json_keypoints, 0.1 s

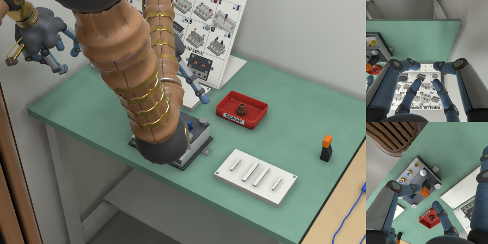R 515 58 168, 0 0 -100, 99 14 0, 48, tips 0 -34 179, 146 0 158, 0 34 178, -146 0 158. L 380 304 221, 46 6 -88, -72 61 -33, 50, tips 0 35 179, 35 0 179, 0 -35 179, -34 0 179. Base. Camera -348 -800 1102, 56 50 -66, 67 -74 0
{"right": {"points": [515.6, 57.7, 288.3, 481.9, 53.1, 168.3, 548.8, 62.8, 168.2], "thumb": [0.0, -33.7, 179.0], "index": [146.0, 0.1, 157.5], "middle": [-0.3, 33.5, 178.3], "ring": [-145.7, -0.1, 157.7]}, "left": {"points": [324.9, 296.2, 327.0, 355.2, 325.4, 209.3, 405.3, 282.6, 232.3], "thumb": [0.0, 34.8, 179.2], "index": [35.0, 0.0, 178.9], "middle": [0.0, -34.6, 178.9], "ring": [-34.1, 0.0, 178.7]}, "base": [0.0, 0.0, 0.000]}

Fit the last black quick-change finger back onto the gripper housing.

{"right": {"points": [519.4, 50.0, 289.0, 485.6, 45.5, 169.1, 552.6, 55.2, 168.9], "thumb": [0.0, -33.8, 179.0], "index": [145.9, 0.1, 157.6], "middle": [-0.1, 34.4, 178.5], "ring": [-146.2, -0.1, 157.3]}, "left": {"points": [324.8, 296.1, 327.0, 355.4, 325.1, 209.4, 405.1, 282.7, 232.2], "thumb": [0.0, 34.5, 178.3], "index": [34.9, 0.0, 178.5], "middle": [0.0, -34.4, 178.4], "ring": [-34.4, 0.0, 178.4]}, "base": [-0.1, 0.0, 0.000]}
